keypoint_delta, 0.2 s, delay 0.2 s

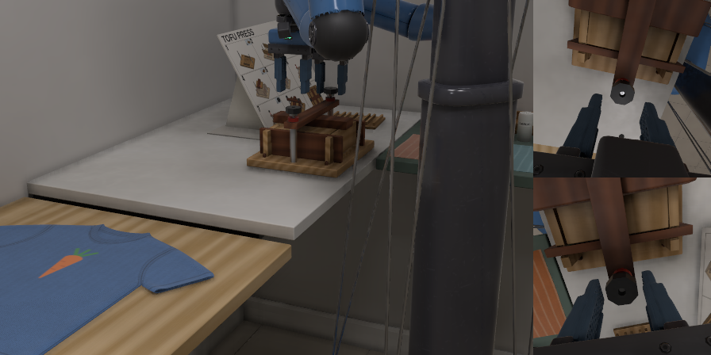R 152 361 1763, 0 100 0, -91 0 42, 45. L 52 313 1560, 0 100 0, 91 0 -41, 46. Base. Camera 506, 0 32 95, 100 1 0

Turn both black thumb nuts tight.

R500481500512500523490499476 L500500500510501526490501474 B500500500
